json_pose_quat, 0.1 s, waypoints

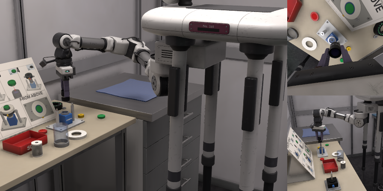R 667 121 142, -1 1 -100, 83 -56 -1, 34. Base. Camera -526 1405 644, 51 -81 -29, -85 -53 0
{"arm": {"position": [0.667, 0.121, 0.142], "rotation": [0.004, -0.883, -0.470, 0.001], "gripper": 0.034}, "base": [0.000, 0.000, 0.000]}

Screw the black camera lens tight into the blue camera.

{"arm": {"position": [0.663, 0.133, 0.129], "rotation": [0.007, -0.876, -0.482, 0.001], "gripper": 0.028}}
